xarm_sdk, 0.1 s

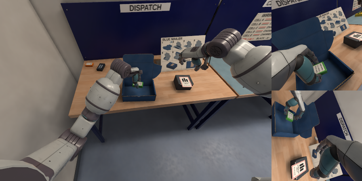R 684 -298 283, 32 -34 -88, 73 68 0, 72, tips 21 12 154, 30 104 155, 6 104 154. L 664 20 128, -3 -25 -97, -100 9 1, 40, tips 22 -27 153, 30 -87 155, 6 -88 155. Base. Camera 105 4 695, 65 3 -76, 5 -100 0
right.set_servo_cartesian([683.9, -297.9, 282.9, 180.0, 28.2, 133.2])
right.set_gripper_position(513)
right.move_thumb(21.3, 11.9, 153.6)
right.move_index(29.6, 104.2, 154.6)
right.move_middle(5.8, 104.0, 154.4)
left.set_servo_cartesian([664.5, 19.8, 127.7, 179.6, -14.3, -95.3])
left.set_gripper_position(285)
left.move_thumb(21.5, -27.0, 153.2)
left.move_index(29.9, -87.0, 154.7)
left.move_middle(5.7, -87.6, 154.6)
base.move(0.0, 0.0, 0.0)

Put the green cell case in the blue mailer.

right.set_servo_cartesian([683.9, -298.1, 282.7, 179.9, 28.1, 133.2])
right.move_thumb(21.3, 12.2, 153.7)
right.move_index(29.5, 104.4, 154.6)
right.move_middle(5.8, 104.2, 154.5)
left.set_servo_cartesian([673.2, -34.7, 126.6, 180.0, -13.8, -86.4])
left.set_gripper_position(182)
left.move_thumb(22.7, -43.7, 150.1)
left.move_index(29.7, -76.1, 152.5)
left.move_middle(5.9, -81.9, 153.4)
